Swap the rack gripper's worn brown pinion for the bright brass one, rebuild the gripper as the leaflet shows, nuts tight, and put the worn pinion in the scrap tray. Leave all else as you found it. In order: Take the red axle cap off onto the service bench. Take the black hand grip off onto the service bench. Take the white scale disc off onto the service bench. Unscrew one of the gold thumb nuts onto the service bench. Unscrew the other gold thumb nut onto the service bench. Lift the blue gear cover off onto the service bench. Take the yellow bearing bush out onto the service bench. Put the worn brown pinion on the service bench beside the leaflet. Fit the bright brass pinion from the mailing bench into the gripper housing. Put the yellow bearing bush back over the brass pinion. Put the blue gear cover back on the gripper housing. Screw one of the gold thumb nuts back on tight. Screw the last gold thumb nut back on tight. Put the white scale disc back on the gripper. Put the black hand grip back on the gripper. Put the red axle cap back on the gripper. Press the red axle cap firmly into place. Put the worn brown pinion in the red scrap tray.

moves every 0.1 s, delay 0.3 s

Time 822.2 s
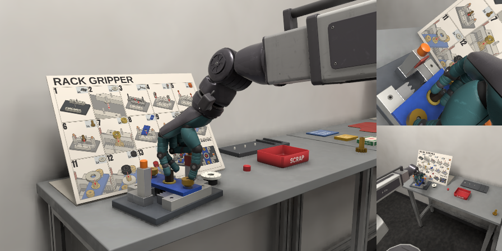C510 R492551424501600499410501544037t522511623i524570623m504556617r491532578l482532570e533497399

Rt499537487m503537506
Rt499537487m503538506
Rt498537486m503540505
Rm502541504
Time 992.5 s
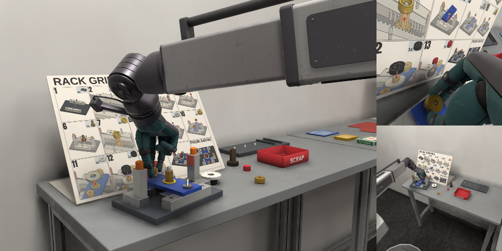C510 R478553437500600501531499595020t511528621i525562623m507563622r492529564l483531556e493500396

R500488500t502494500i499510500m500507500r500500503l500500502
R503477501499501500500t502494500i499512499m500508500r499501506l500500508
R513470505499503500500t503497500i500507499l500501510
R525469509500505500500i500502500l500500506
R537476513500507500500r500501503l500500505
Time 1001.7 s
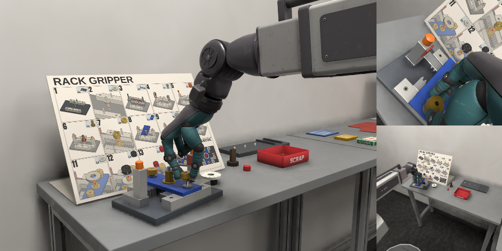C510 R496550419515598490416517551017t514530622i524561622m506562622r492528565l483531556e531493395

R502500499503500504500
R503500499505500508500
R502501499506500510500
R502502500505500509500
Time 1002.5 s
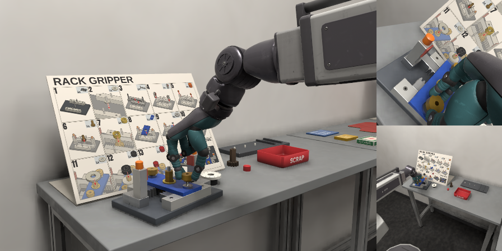C510 R497551419502600499415503552017t514530622i524561623m506563622r492528565l483531556e538496391

R500502501500503500500
R500502501500506500500
R500502500500509500500
R500503500500518500500
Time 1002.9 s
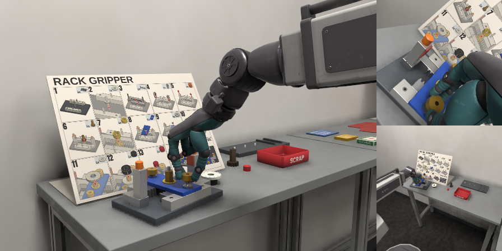C510 R497551419500600500415500552017t514530622i524561623m506563622r492528565l483531556e539497390

R500503501500527500500
R499502501500538500500
R499501501500546499500t505518494i498491498
R500500501500550499500
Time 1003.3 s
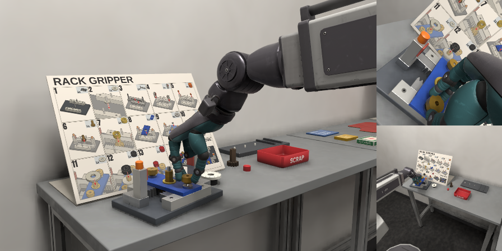C510 R497552419500600499424500565017t514530622i524561623m506563622r492528565l483531556e538498387

R500500501501552499500
R500501501501553499500
R499501501500552499500
R499500501500545499500
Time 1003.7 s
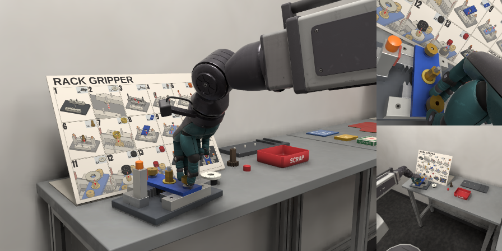C510 R497552419500600499466501594017t513530622i524561623m506563623r492528565l483531556e527498379

R500500501500535499500
R500500501500521499500
R499500501499509499500
hold
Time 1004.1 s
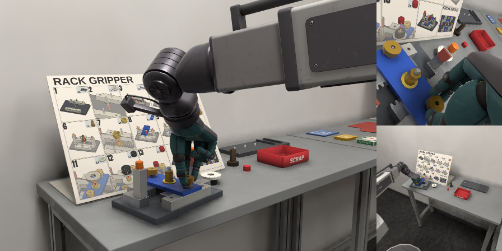C510 R497552420499600500545500589017t514530622i524561623m506563622r492528565l483531556e509498380

hold
R500501501500501500500t503514495i498492498m500493497
R499501501500503500500t501505498i499497499m500497499r500500499
R499501501500503500500t500499500i500501500m500501500r500500499
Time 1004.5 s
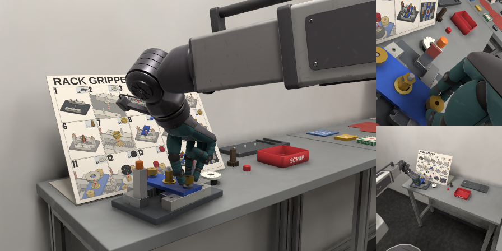C510 R497552420500600500561500579017t514530622i524561623m506563622r492528565l483531556e504499382

R500501501499503500500r499500500
Ri500501500m500501500r499500500
R500501501500502500500t501499500i500501500m500501500r500500499
R500501501500502500500t501498500i500503500m500503500r500500499
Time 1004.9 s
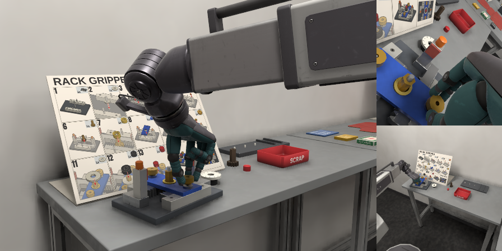C510 R497552420500600500563500577019t513529622i524562623m506564623r492528565l483531556e503499383

R500502503t501494500i500508500m500507500r500500503l500500502
R500501512t501492500i499513499m500510500r500500505l500499506
R500499521t501494500i500509499m500507500r499502508l499500507
R505499523i500504499m500502500r500501506l499501510
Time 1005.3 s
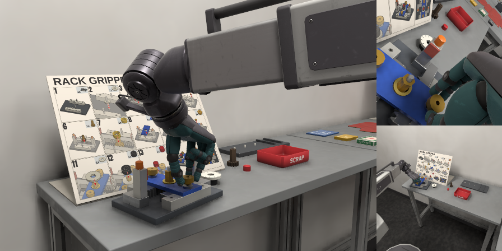C510 R497553420500600500566500575022t514528622i524564623m506566623r492528565l483531557e502499383

R511500518
R516500510t500502500i500499500r500501503l500501506
R518500503t499502500r499501503l500501502
R517500496t497503499l500501502
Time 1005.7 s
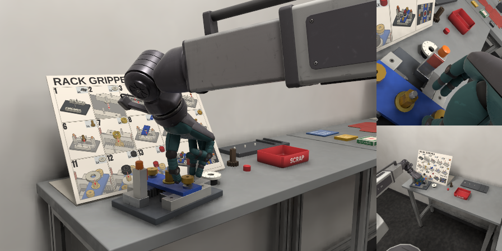C510 R497553426500600500566500575040t515519622i524575623m506575623r492530573l482531564e502499389

R513500489t493503499r500501502l500501502
R506501484t491499500r500501501
R498502483t490495501l501500501
R490502486t493491502
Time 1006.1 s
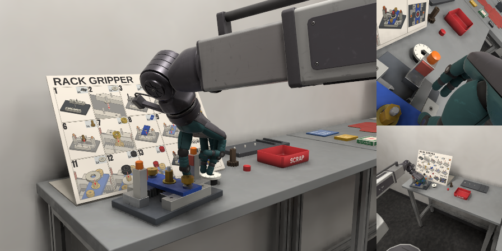C510 R503553428500600500566500575036t522523622i524574623m506574623r491530577l482532569e508499390

R485502492t497488502
R483501500t500488502
R485500507t504490501
R490500512t508495501
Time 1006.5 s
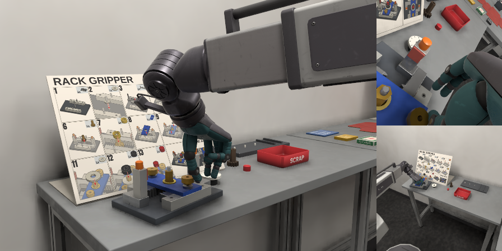C510 R504553422500600500566500575030t510529620i524574623m506574623r491531578l482532570e509499385

R496501515t509500501
R504501516t509504500
R511500514t507507500
R515500507t503510499
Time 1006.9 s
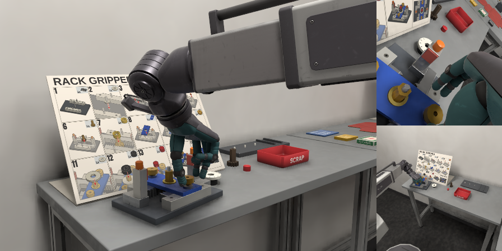C510 R498553423500600500566500575046t508513622i524574623m506574623r491531578l482532570e503499387

R516500499t499511499
R514500491t495511498
R511501485t492508499
R503501482t488501500
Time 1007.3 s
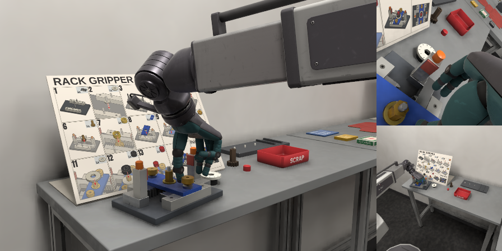C510 R501553428500600500566500575045t522513623i524574623m506574623r491531578l482532570e506499391

R494501484t488494501
R487501490t490489502
R483502497t494487503
R483502505t499486503
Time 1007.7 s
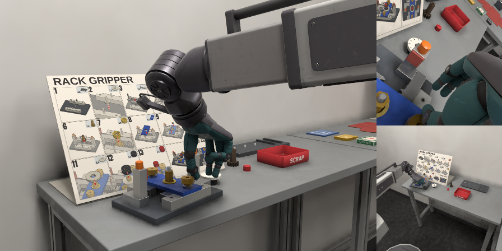C510 R505553424500600500566500575026t520533619i524574623m506574623r491531578l482532570e510499386

R486501511t504489502
R494501516t508494501
R502501518t510500501
R509500515t509505500
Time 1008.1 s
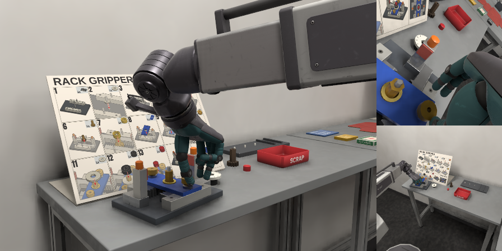C510 R500553422500600500566500575038t505521621i524574623m506574623r491531578l482532570e505499385

R514500510t506509499
R516500502t501512499
R516501495t496513498
R512501488t493511499
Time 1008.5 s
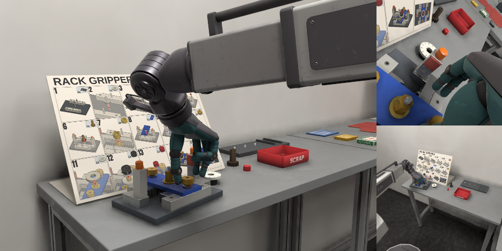C510 R499553427500600499566500575049t517510623i524574623m506574623r491531578l482532570e504499390

R506501484t488505499
R496502484t488498501
R489502487t489492501
R485502494t493488502
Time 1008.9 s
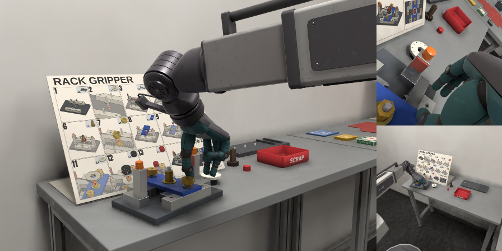C510 R505553427500600500567500575031t525527620i524574623m506574623r491531578l482532570e509499389

R483502500t498485503
R487502502t503486503
Rt508490503
Rt510495501
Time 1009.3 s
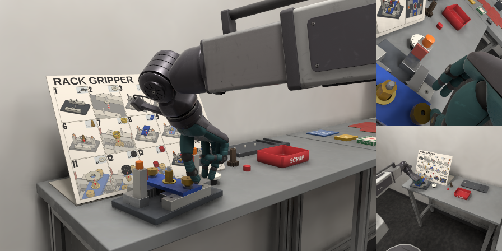C510 R503553422500600500566500575027t510532619i524574623m506574623r491531578l482532570e507499385

Rt507500500
Rt503504499
Rt501505499
R499500505t500505500
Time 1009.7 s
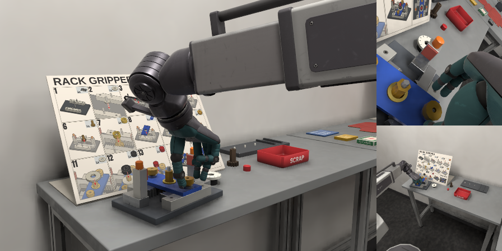C510 R499553422500600500566500575043t511516622i524574623m506574623r491531578l482532570e504500385

R497500511t500506500
R498499515
R502500517t502509499
R509500515t502511499
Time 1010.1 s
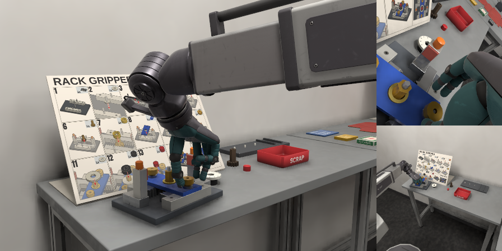C510 R499553422500600500566500575042t514517622i524574623m506574623r491531578l482532570e504500385

R514500509t500512498
R516499502t498511498
R515499495t495507499
R511499490t494502500
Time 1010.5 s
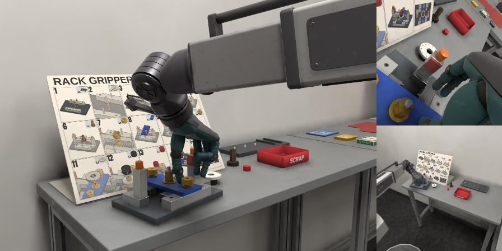C510 R500553428500600500566500575040t519519622i524574623m506574623r491531578l482532570e504500390

R505500487t496498500
R498500487t497496501
R492500489t500494501
R487501494t501491502
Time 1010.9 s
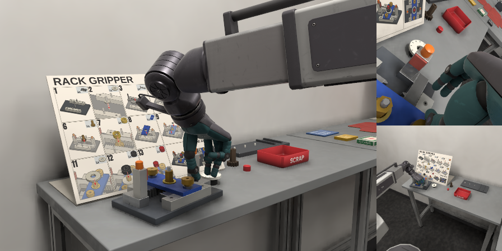C510 R505553426500600500566500575030t515529621i524574623m506574623r491531578l482532570e509499389

R484501500t503488502
R484502507t505488502
R486502513t510490502
R493501516t512497501
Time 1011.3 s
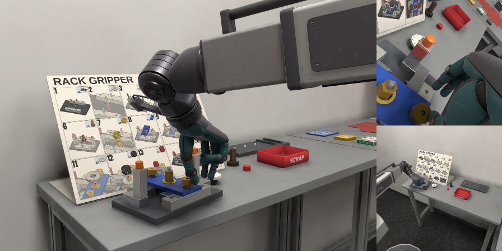C510 R503553422500600500566500575029t510529620i524574623m506574623r491531578l482532570e508499384

R502500517t510503500
R509500513t505505500
R513501508t502506499
R515501502t499505499
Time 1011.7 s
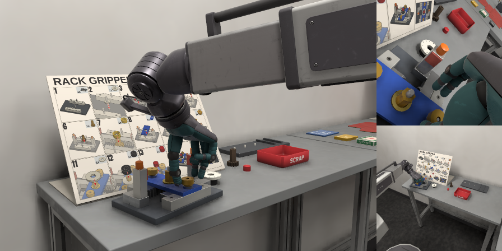C510 R498553426500600500566500575045t517514623i524574623m506574623r491531578l482532570e503500388

R514500496t496506499
R511500489t493505500
R506501485t491501500
R499501484t489496501
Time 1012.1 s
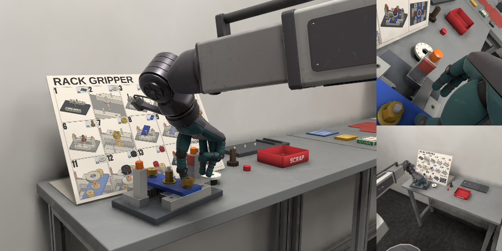C510 R503553428500600500566500575040t525519622i524574623m506574623r491531578l482532570e507500391

R492502486t488490502
R486502491t491487503
R483502498t495484503
R486501503t500485503
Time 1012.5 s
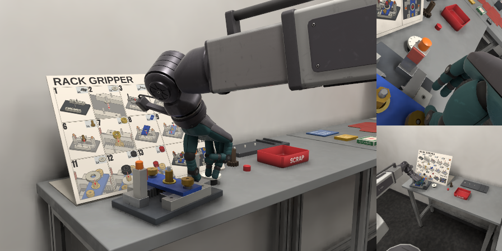C510 R505553423500600500566500575026t516533619i524574623m506574623r491531578l482532570e510499386

Rt506488502
Rt507495501
R500500501t506500500
Rt503505499
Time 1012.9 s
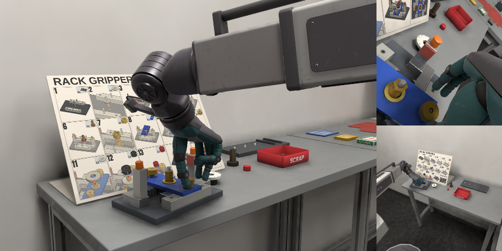C510 R500553422500600500566500575043t508516622i524574623m506574623r491531578l482532570e505500385

Rt502507499
R499500500
R496501497500497500500t501506499
R493501494500493500500t501506499
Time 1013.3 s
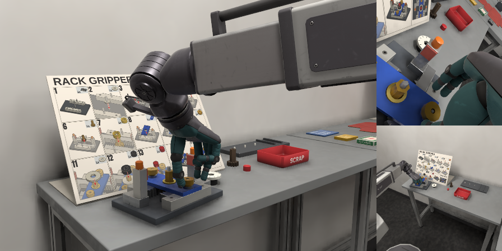C510 R499553422500600500566500575043t514516622i524574623m506574623r491531578l482532570e504500385

R494500495500482500500
R497500498500469500500t500501500
R500500500500457500500t500499500
R500500501500449501500
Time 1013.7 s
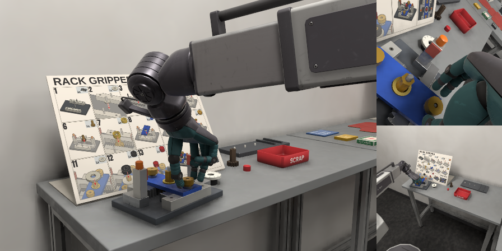C510 R497554420500600500560500580037t515522621i524574623m506574623r491531578l482532570e504500383

R500500501500445501500
R500500501500445501500
R500499501500447501500
R501499501500448502500
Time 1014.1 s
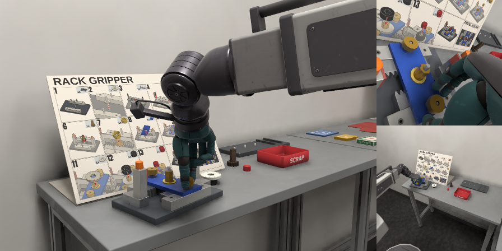C510 R497554420501600499500501600038t515521621i524574623m506574623r491531578l482532570e517499378

R501499502500449502500
R500499502500450501500
R500499502499449501500
R500500502499446501500
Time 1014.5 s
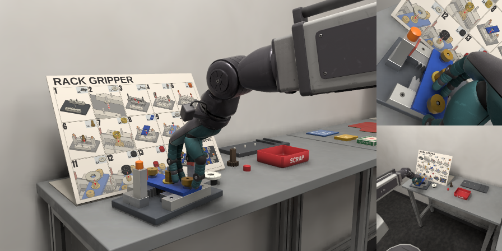C510 R497554419501600500431501572038t515521621i524574623m506574623r491531578l482532570e534499383

R499500502499444502500
R499499502499444501500
R500499502498450501500
R500499502498460500500
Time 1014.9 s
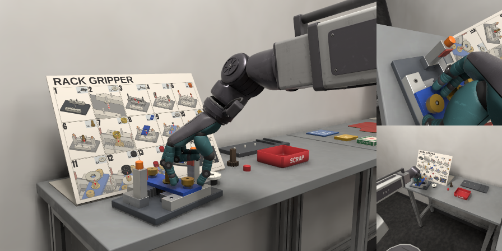C510 R497554419501600501400501506038t515521621i524574623m506574623r491531578l482532570e539499399

R500500501498474500500
R500500501499488500500
hold
hold
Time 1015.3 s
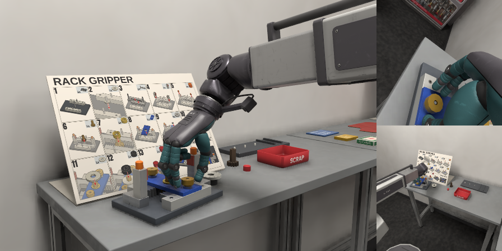C510 R496553419500600501417500444038t515521621i524574623m506574623r491531578l482532570e533500417

Ri500502500
Rt500503500i500498500m500496500
R500500500500501500500t500504500i500497500m500495500
Rm500495500
R501500500500501500500t500503500i500497500m500495500
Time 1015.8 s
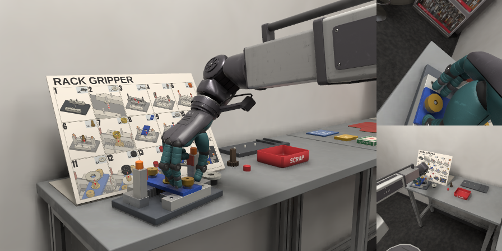C510 R497553419500600500421500439038t515521621i524574623m506574623r491531578l482532570e531500420

R501500501499501500500t500503500m500495500
R500500501499502500500i500497500m500495500
R500500501500503500500t500503500m500495500
R500500500500506500500t500503500i500498500m500495500
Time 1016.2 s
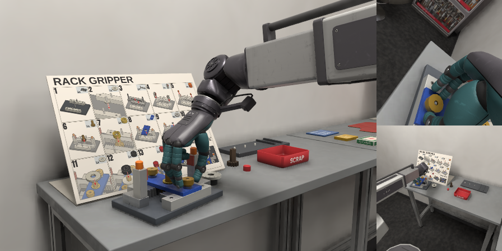C510 R497553419500600500420500440028t515525621i524571623m506567623r491531578l482532570e531500419

R500500501500515500500t500503500i500497500m500495500
R500500501500526500500t500499500m500500499
R501500501500537500500i500497500m500501499
R501500500500545500500i500497500
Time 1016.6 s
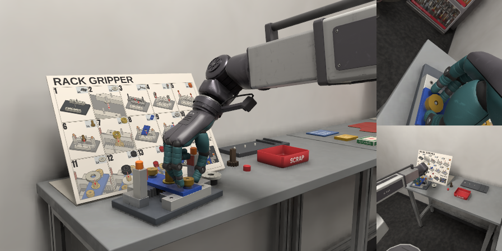C510 R497553419500600499416500446023t515528622i524568623m506562623r491531578l482532570e532500418

R500500500501549500500
R500500500501550500500i500497500
R500500501501549500500t500504499i499500500m500498499
R500500501501549500500t501510497i499498499m500495498r500499496l501500498
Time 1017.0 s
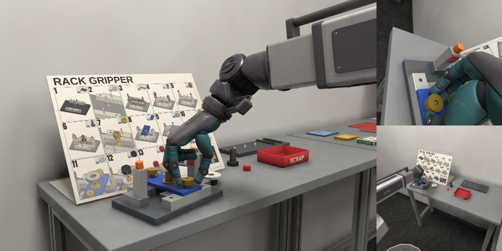C510 R497553420500600499400500499023t515527622i524565623m506564623r491531578l482532570e539499407

R499500501501549500500t501515496i499495499m500492498l502499496
R499500500501548500500i499494498m500492497r500499496
R499499501502540500500t503512497i499493499r500499496l502499496
R499500501502531499500t505513496i499492498m500492497r500499496l501499496
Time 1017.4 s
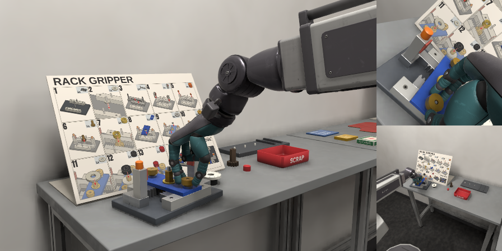C510 R497554420500600498424501565019t515529621i523564623m506563622r491531577l482532569e538499390

R499500501501517499500t507513496r500499496l501499496
Ri499494498r500499496l501499496
R499500501500501500500t508514496i499495499r500499496l501500497
Rt509514496r500499496l501500497
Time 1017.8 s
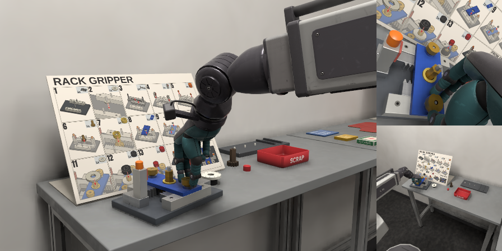C510 R497554420500600500466500594016t511530621i523562622m507561622r492530572l483530564e530499380

R499500501500503500500r500499496
R499500500500515500500t509514496r500500496l500501498
R498500500500527499500
R498500500500533499500
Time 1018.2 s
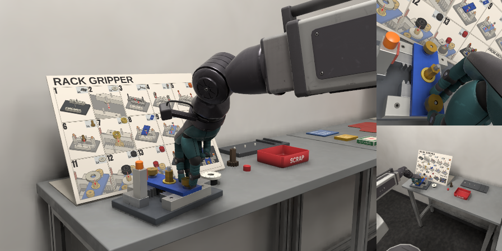C510 R497554420500600500468500595017t511530621i524562623m507561622r492529569l484530560e529499379

R498500501500533500500t509514496i499493498m499493497r500500497l500501500
R498500501500532500500
R498500501500532499500
R498500501500530499500t512514495l501500500
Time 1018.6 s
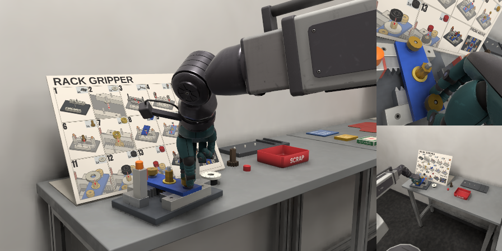C510 R497554420500600500505500600017t512530621i524563623m507561623r492529566l483531557e521499378

R498500501500526499500
R498500502500517500500
R498500502
hold
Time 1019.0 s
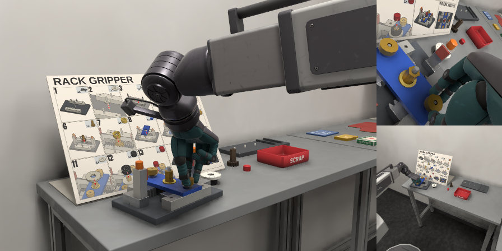C510 R498553419500600500546500589016t510531621i524562622m506561622r492529564l483531557e510500379

hold
Rt507507498i499497499m500497499
Rt500499500i500499500m500501500r500500501
Ri500501500r500500501
Rt501499500r500500499
Ri500501500m500501500r500500499
